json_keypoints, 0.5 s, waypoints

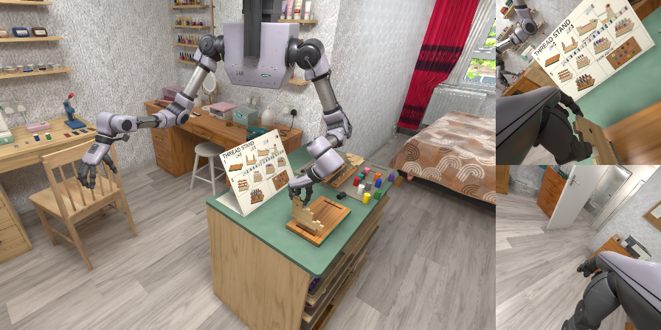R 592 -425 960, 0 0 -100, 100 0 0, 96, tips 15 -12 123, 26 105 124, 5 106 125, -16 106 122, -40 102 103. L 325 300 892, 10 4 -99, 20 98 5, 27, tips 15 -18 125, 23 -75 126, 5 -45 63, -12 -43 56, -28 -40 51. Base. Camera 1154 424 1510, -80 -33 -49, -39 92 2
{"right": {"points": [592.3, -424.4, 1079.8, 534.3, -424.5, 959.8, 650.3, -424.5, 959.8], "thumb": [15.0, -12.0, 123.1], "index": [25.9, 105.4, 124.4], "middle": [5.0, 106.2, 125.3], "ring": [-16.1, 106.2, 121.7], "little": [-39.7, 102.0, 103.2]}, "left": {"points": [314.0, 295.8, 1011.0, 330.0, 323.0, 892.9, 320.8, 277.2, 890.4], "thumb": [15.2, -18.1, 124.5], "index": [23.0, -75.3, 125.8], "middle": [5.0, -44.7, 63.1], "ring": [-11.8, -43.1, 56.1], "little": [-27.8, -40.2, 51.3]}, "base": [0.0, 0.0, 0.000]}

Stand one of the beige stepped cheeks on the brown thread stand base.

{"right": {"points": [592.2, -424.5, 1079.8, 534.2, -424.6, 959.8, 650.2, -424.6, 959.8], "thumb": [15.0, -11.9, 123.1]}, "left": {"points": [312.4, 295.2, 999.1, 326.8, 315.2, 880.5, 320.3, 283.4, 878.8], "thumb": [17.4, -31.0, 122.7], "index": [22.0, -62.2, 123.8], "middle": [5.0, -44.6, 63.9], "ring": [-11.6, -42.8, 56.8], "little": [-27.5, -40.3, 51.2]}}
